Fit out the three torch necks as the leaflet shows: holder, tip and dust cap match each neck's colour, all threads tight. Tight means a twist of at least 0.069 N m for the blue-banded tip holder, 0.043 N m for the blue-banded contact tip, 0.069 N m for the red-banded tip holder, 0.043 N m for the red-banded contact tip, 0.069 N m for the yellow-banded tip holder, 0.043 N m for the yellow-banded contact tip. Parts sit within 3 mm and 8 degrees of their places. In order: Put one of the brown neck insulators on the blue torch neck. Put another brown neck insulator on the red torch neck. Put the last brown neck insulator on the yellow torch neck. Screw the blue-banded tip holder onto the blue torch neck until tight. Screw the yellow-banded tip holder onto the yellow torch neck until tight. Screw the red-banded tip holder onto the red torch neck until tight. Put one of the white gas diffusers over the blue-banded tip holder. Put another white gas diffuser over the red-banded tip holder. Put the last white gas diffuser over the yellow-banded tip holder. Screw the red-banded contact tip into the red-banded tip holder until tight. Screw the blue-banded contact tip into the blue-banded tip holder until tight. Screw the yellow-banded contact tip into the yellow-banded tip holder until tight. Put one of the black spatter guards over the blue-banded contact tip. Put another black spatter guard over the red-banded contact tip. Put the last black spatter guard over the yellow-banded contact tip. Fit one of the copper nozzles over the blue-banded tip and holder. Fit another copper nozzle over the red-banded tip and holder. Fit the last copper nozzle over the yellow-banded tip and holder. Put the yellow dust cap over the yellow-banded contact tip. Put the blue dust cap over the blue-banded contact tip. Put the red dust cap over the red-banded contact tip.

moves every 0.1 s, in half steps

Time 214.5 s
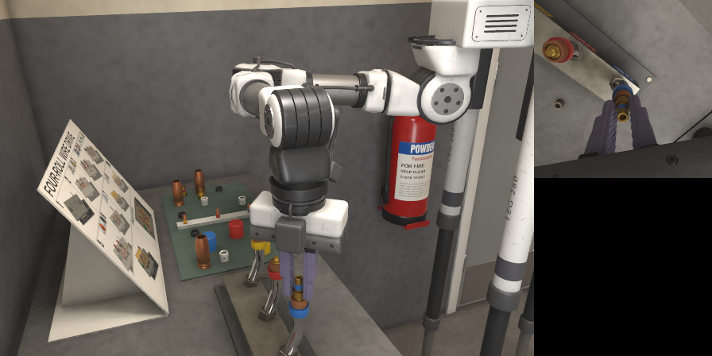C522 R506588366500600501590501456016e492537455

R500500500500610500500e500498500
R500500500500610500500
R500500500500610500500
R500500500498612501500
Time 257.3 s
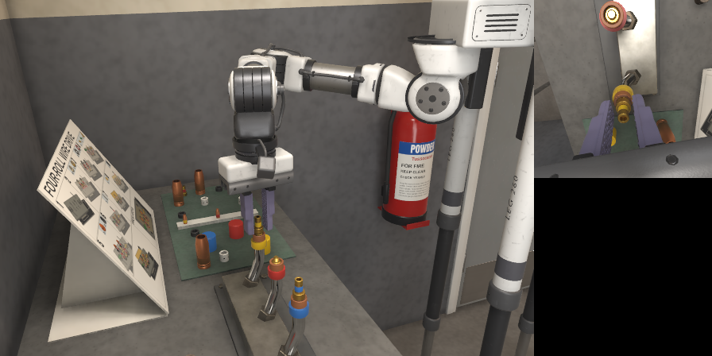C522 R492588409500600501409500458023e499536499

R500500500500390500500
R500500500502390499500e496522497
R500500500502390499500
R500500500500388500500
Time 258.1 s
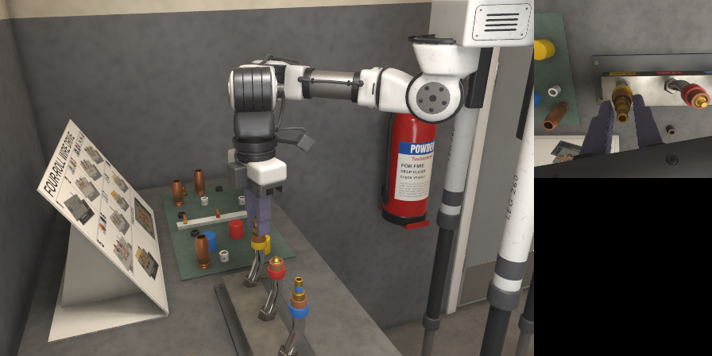C522 R492588409500600501559500419023e498542498

R500500500502390499500
R500500500502396499500
R500500500500434500500
hold
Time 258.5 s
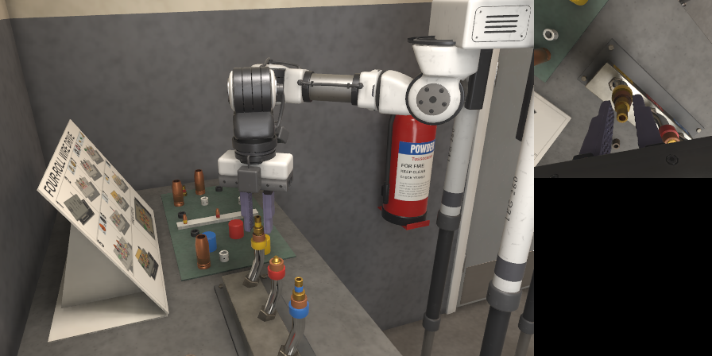C522 R492588409501600501597500476023e498544498

hold
R500500500500500500492
hold
hold
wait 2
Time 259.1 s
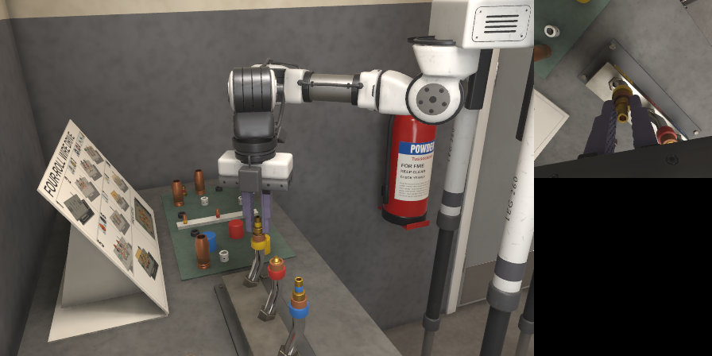C522 R492588409500600501597500477016e498544498

R502500499500500500493
hold
R502500499500500500493
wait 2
R502500499500546500500
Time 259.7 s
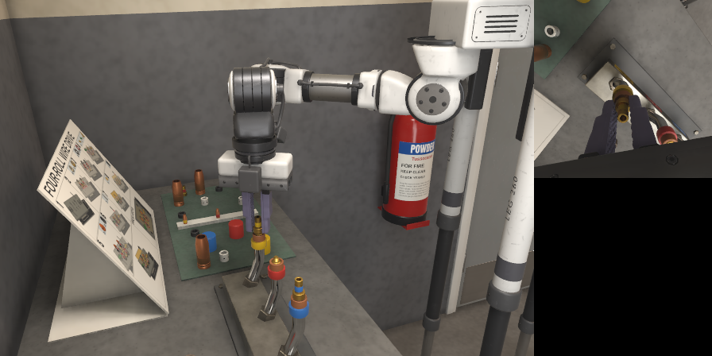C522 R492588409500600501597500477016e498544498

R502500499500592500500
R502500499500610500500e500496500
R502500499500612500500
R502500499500612500500
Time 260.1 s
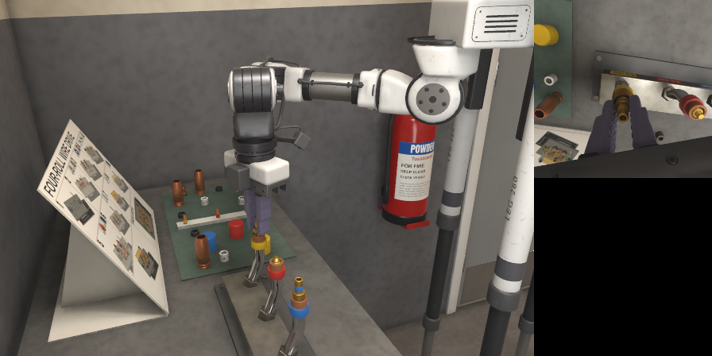C522 R492588409500600501564501423016e498542498

R502500499500612500500
R502500499500612500500
R502500499500610500500
R502500499500610500500
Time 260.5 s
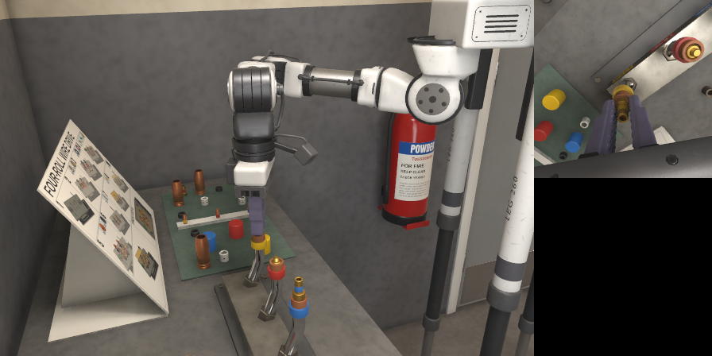C522 R492588409500600501486501401016e498539498

R502500499500612500500e501492502
R502500499500612500500
R502500499500610500500
R502500499500610500500
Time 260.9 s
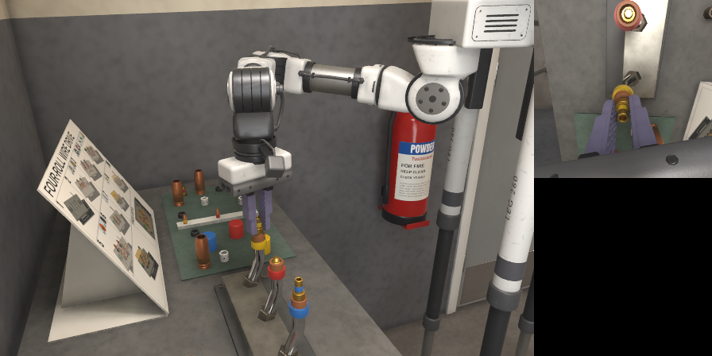C522 R492588409501600501412501453016e498536499

R502500499500610500500
R502500499500610500500
R502500499500612500500
R502500499500612500500
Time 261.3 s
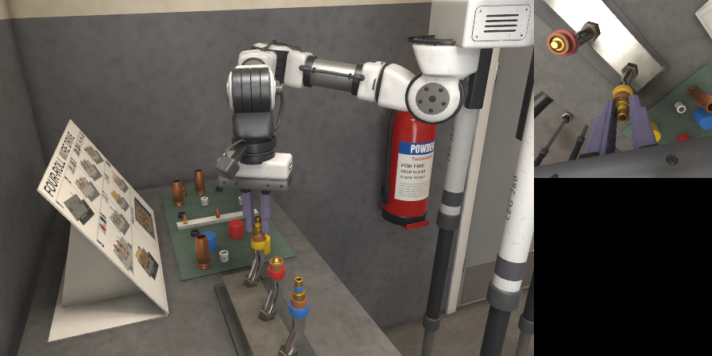C522 R492588409501600501406500533016e499532499

R502500499500610500500e503484501
R502500499500610500500
R502500499500610500500
R502500499500610500500
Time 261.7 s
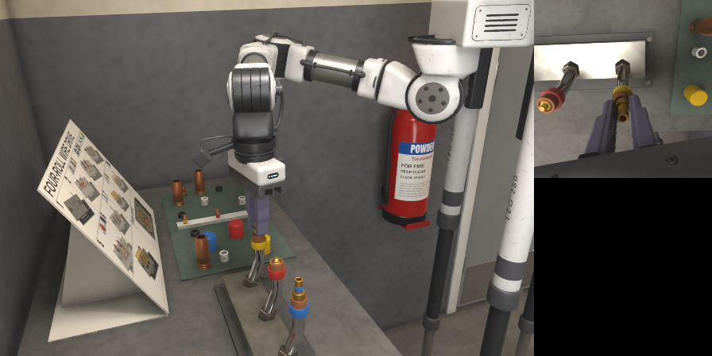C522 R491588409501600501452500588016e500528499

R502500499502612499500
R502500499502612499500
R502500499500610500500e505478496
R502500499500610500500
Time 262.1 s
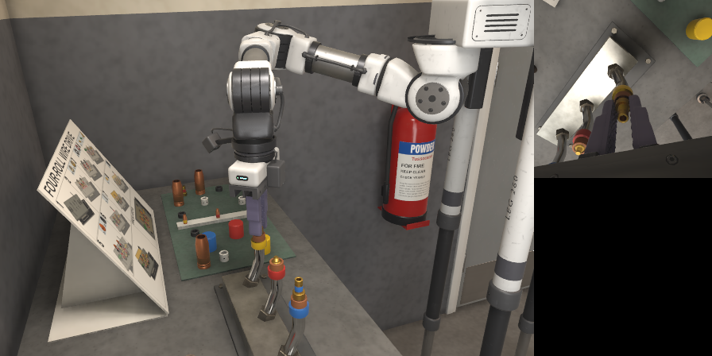C522 R491588409500600501542499591016e501523498

R502500499500610500500
R502500499500610500500
R502500499500604500510
R502500499500566500507
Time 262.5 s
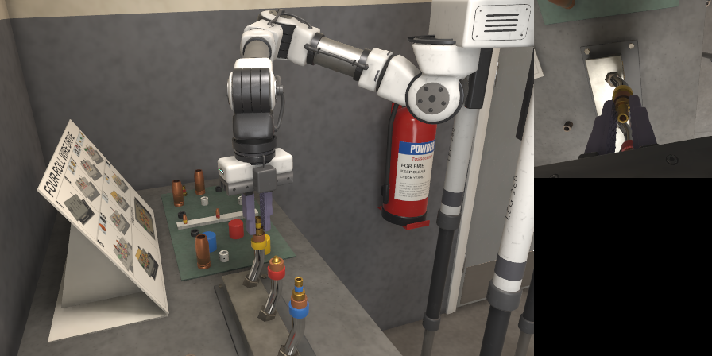C522 R491588409500600501595500532016e503516498

hold
hold
hold
R501498502500500500500
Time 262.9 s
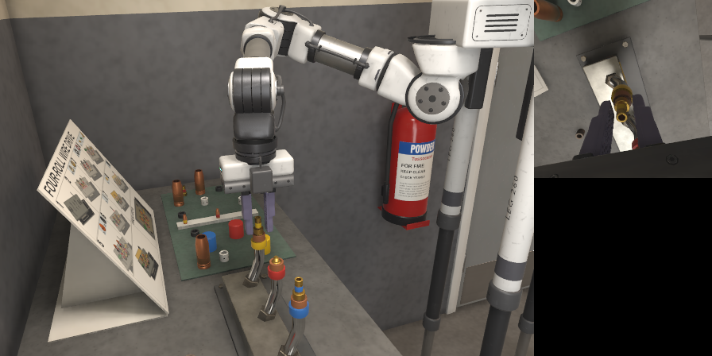C522 R492588408500600501597500523023e503515497

hold
R500500500
hold
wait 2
R498500501500454500500e495520503
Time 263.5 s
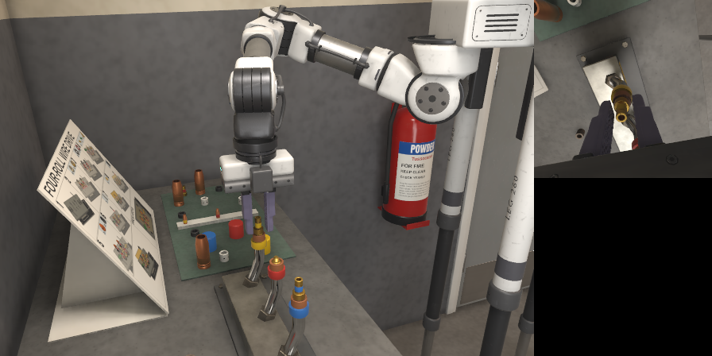C522 R492588409500600501597500522023e503515497

R498500501500408500500
R500500500500390500500
R500500500500388500500
R500500500500388500500
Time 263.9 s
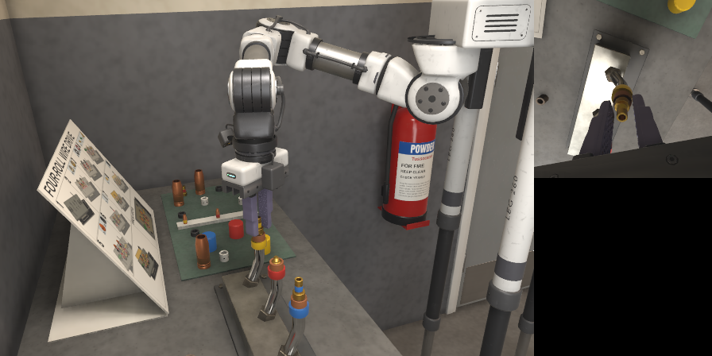C522 R492588409500600501556499583023e501521498

R500500500500390500500e493530503
R500500500500390500500
R499502498500388500500
R500500500500388500500
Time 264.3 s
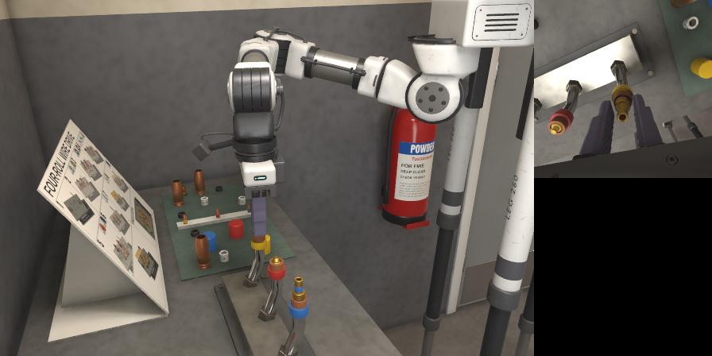C522 R492588409501600501486499599023e500527499

R500500500500390500500
R500500500500390500500e496526500
R500500500500390500500
R500500500500390500500
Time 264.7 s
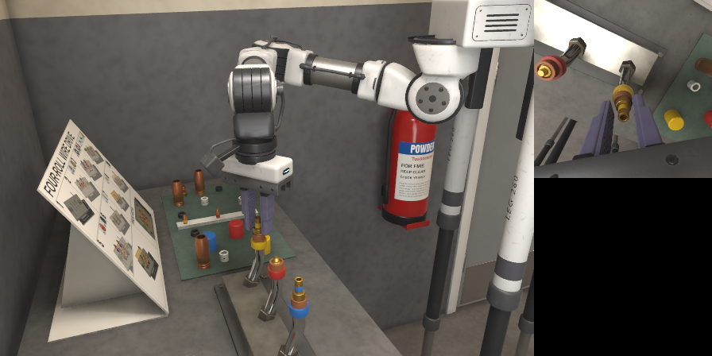C522 R492588409500600501412500548023e499532499

R500500500500388500500
R502502499500388500500
R500502500500390500500e497520499
R500500500500390500500
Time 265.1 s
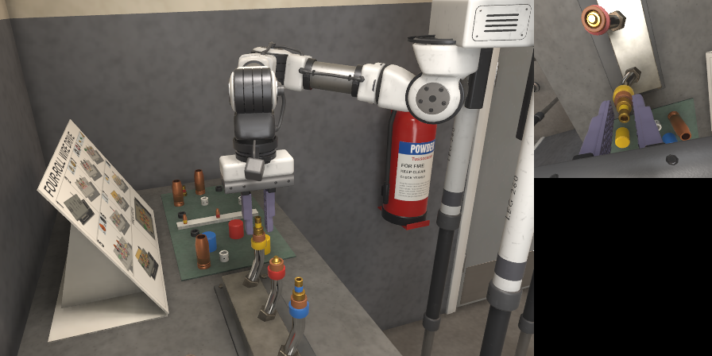C522 R492589409500600501406500467023e499536499

R500500500500388500500
R500500500500388500500e497518495
R500500500500390500500
R499500498500390500500
